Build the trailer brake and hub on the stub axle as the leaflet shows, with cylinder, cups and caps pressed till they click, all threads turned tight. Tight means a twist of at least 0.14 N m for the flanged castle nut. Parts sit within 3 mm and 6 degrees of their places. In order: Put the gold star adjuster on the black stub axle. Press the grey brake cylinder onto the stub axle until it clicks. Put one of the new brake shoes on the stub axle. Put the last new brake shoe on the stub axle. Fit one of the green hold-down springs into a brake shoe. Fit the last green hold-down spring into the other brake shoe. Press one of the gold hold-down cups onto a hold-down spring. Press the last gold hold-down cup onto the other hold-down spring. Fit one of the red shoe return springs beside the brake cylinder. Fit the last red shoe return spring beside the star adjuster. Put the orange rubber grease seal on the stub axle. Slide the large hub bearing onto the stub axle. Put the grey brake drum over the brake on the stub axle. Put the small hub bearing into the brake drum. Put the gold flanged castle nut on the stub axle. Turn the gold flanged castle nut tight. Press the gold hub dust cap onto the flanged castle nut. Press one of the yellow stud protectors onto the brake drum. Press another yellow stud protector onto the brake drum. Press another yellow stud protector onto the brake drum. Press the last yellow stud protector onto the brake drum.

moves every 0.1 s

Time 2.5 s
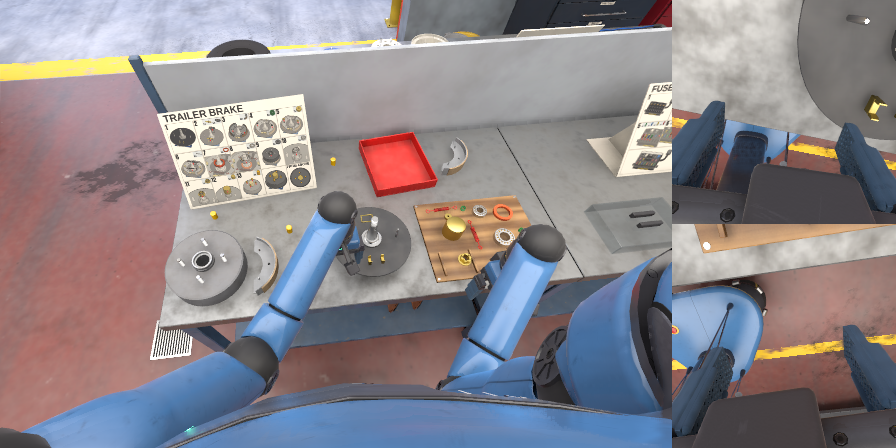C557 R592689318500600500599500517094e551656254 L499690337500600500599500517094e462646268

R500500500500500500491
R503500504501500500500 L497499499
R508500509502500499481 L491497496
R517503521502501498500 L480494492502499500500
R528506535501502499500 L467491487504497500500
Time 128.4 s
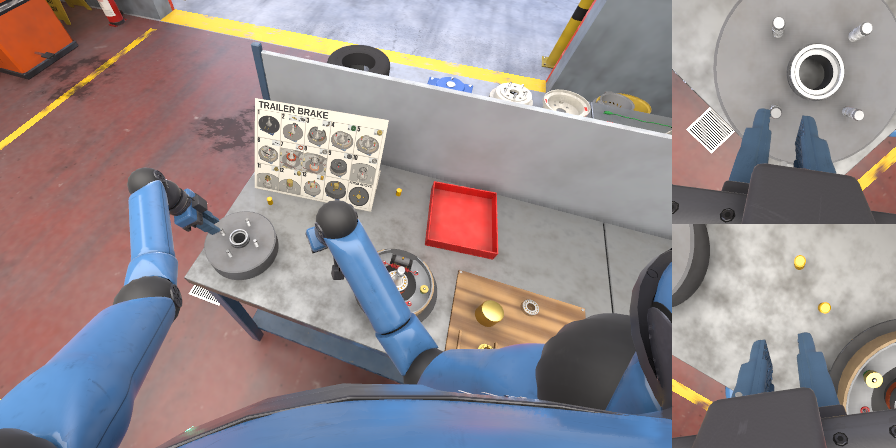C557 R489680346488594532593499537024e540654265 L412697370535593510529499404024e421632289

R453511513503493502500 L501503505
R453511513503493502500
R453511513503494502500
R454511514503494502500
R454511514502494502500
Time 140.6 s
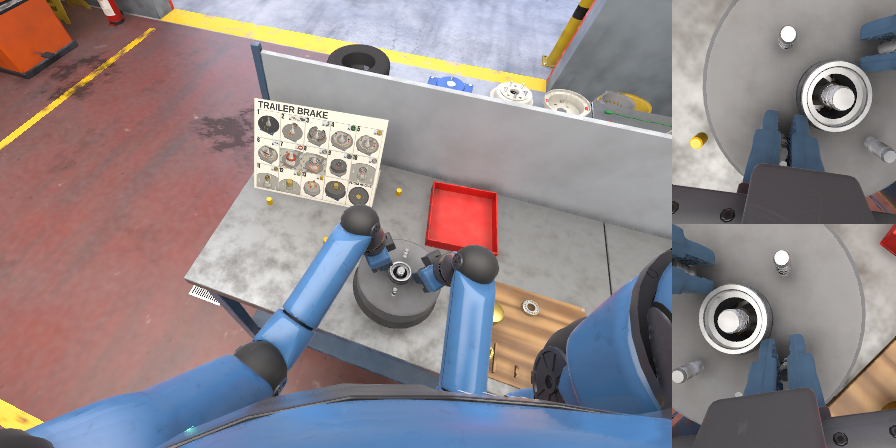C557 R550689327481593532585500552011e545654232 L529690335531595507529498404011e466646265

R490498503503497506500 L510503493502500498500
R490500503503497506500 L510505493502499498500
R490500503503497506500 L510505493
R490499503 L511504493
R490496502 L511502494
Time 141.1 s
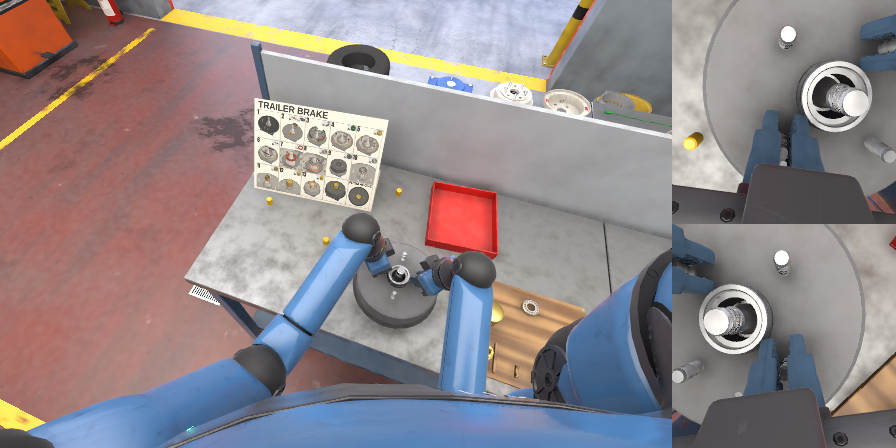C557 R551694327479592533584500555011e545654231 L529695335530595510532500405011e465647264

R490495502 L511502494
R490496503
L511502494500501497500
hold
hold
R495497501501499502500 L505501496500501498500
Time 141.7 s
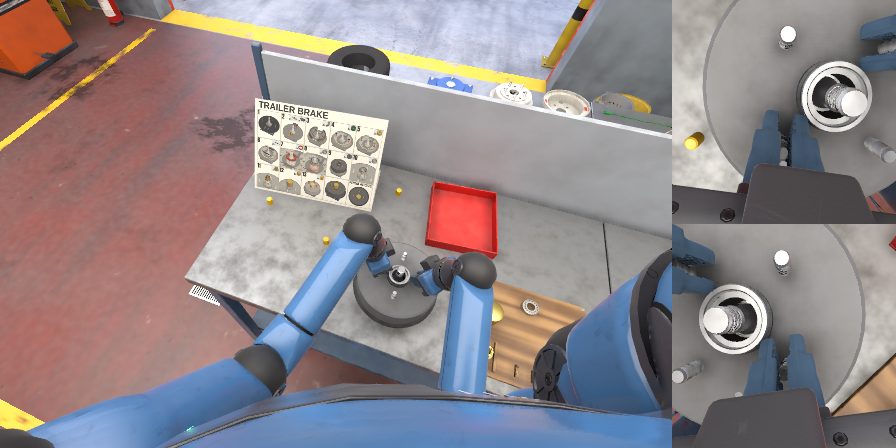C557 R551695328479592533584500555011e545653232 L529695336530595510531500405011e466647265

R499499499500500500514 L500500498500500499515
R500499499500500500505 L499500498500500500505
hold
hold
hold
hold
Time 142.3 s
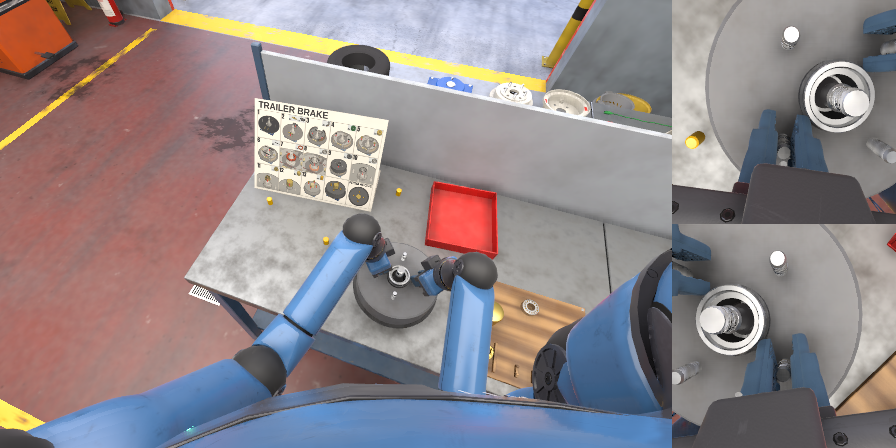C557 R551695328479592533584500554016e544654231 L529695336529595511532501405015e465647264

R499499498500499500506 L500500498500501500507
R500499496 L498500497
R500499494 L496500496
hold
L498498497
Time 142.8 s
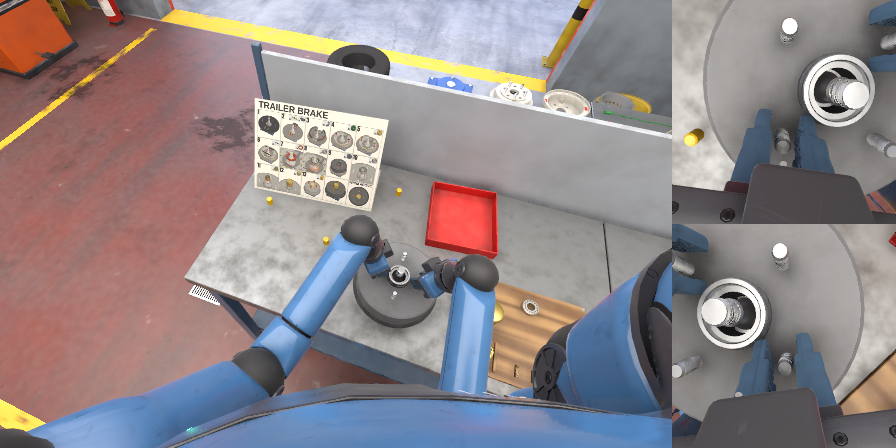C557 R551695327479592533584500555022e544653231 L528695335529595510532501405022e465647264

R500499499
hold
hold
hold
hold
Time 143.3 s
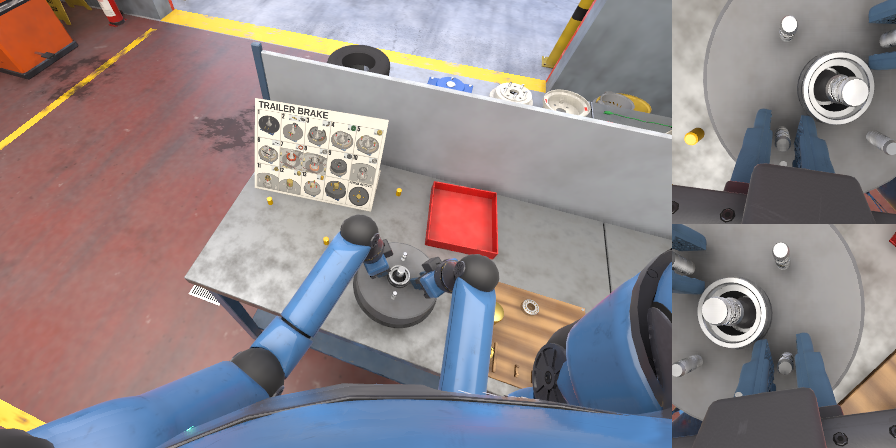C557 R551695327479592533584500555022e544653231 L528695335529595510531501405022e465647263

hold
hold
hold
R500492500 L500493500
R500484500 L498485500
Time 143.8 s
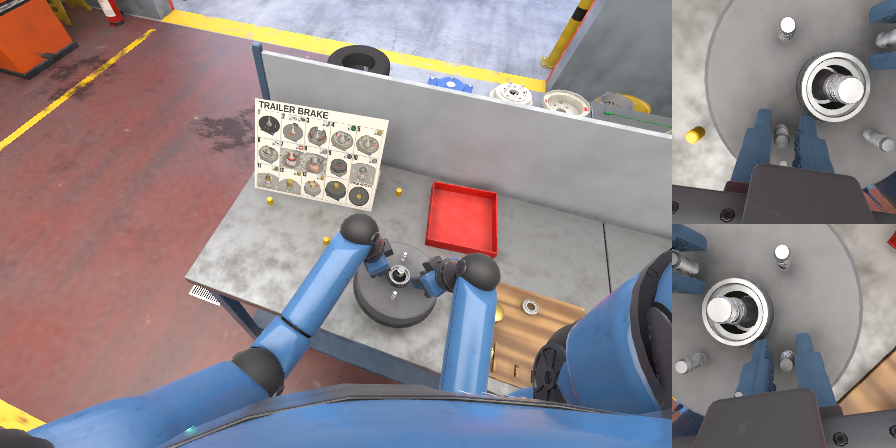C557 R552692327479592533584500555022e544653231 L528693335529595510531501405022e465647264

R500475500 L490479497500498500500
R500469500 L479478493500495500500
R500473500 L463482489500490500500
R500481500 L449487486500485500500
R499490500 L442490483499480500500
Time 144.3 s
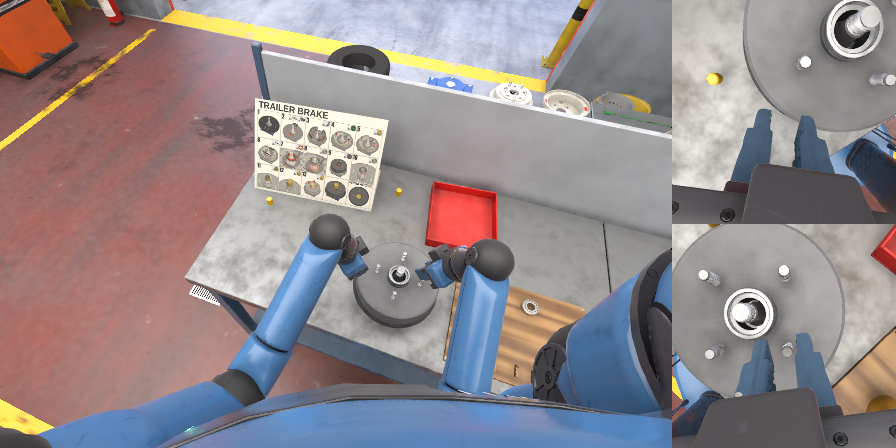C557 R552679327479592533584500555022e545654235 L509683330527595516548501413022e457651256

L440492482499477500500
L440494482499477501500
L439494482499477501500
L439495482499477501500
L439496482499477501500
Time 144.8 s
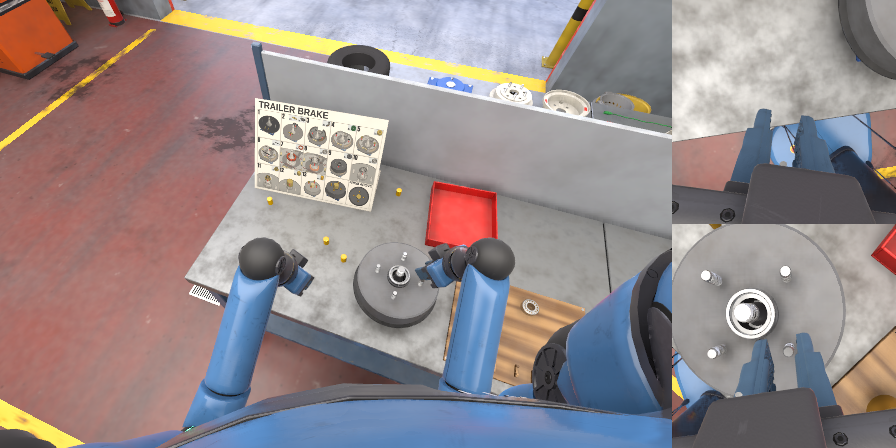C557 R552679327478592533584500555022e545654235 L475679320518595525581500441022e444655237

L438497482499476501500
L438498482499476501500
L438499481500476501500
L438500481500476501500
L438501481499477501500
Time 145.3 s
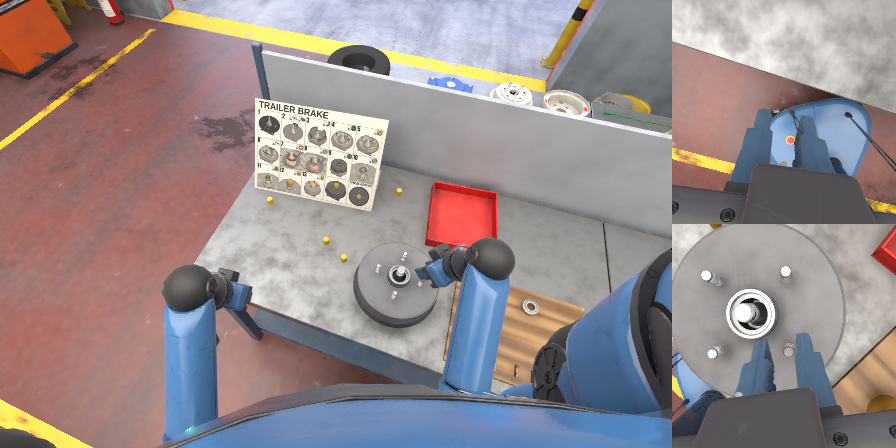C557 R552679327479592533584500555022e545654235 L445678311507595529598499478022e444655221

L437502481499477501500
L437503481499476501500
R500499500 L438504481499476501500
L438505481499476501500
L438506481499477501500
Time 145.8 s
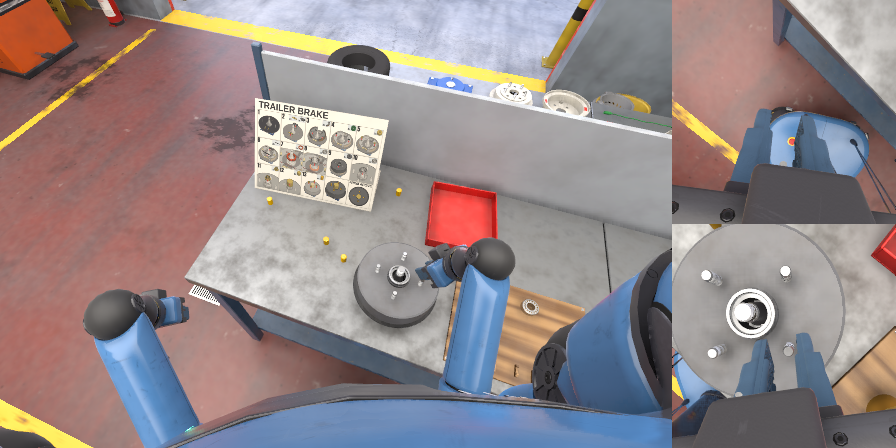C557 R552679327479592533584500555022e545654235 L407680299493596528597499526022e450654220

L440506481499479501500
L443506482499481501500
L450506484499487501500
L459505487500493501500
L472503491
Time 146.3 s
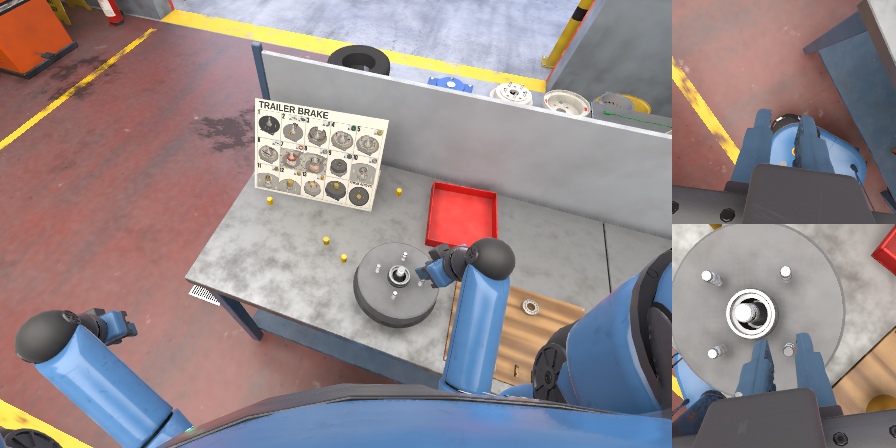C557 R552679327479592533584500555022e545654235 L381683291487596525587499549022e448655229

L484501495
hold
L498500499
hold
L500500500
hold
